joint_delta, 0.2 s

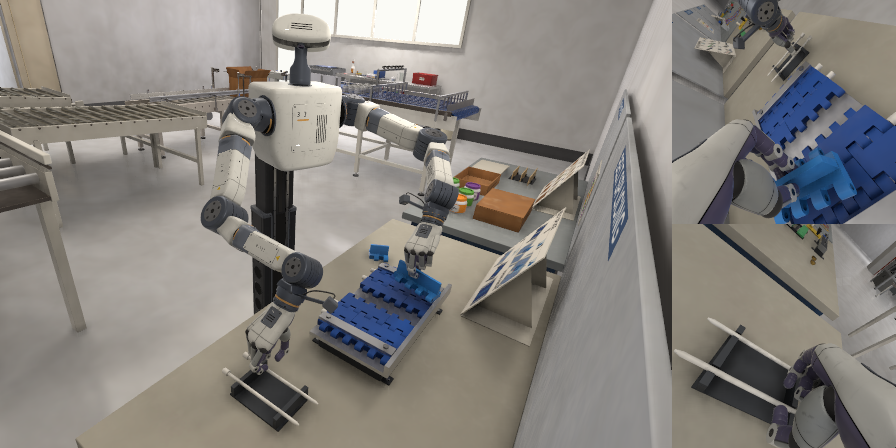R joints 41 30 -29 63 4 -90 87, 632 -453 47, 0 0 -100, 19 -98 0, 12, tips 18 28 106, 18 66 108, 6 43 75, -10 40 67, -22 39 60. L joints 80 16 -93 63 100 -46 -40, 657 -21 150, 13 3 -99, -22 98 0, 5, tips 15 -30 125, 25 -49 125, 6 -52 124, -10 -43 56, -22 -42 51. Torso joints 840. Base. Camera 1164 -765 709, -67 59 -44, 63 77 8

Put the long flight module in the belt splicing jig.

R499501500503500498500501t500500501i500500500m500500500r500500500l500500500 L495422492428473520543495t503486496i497509496m500505498r500501500l501500500
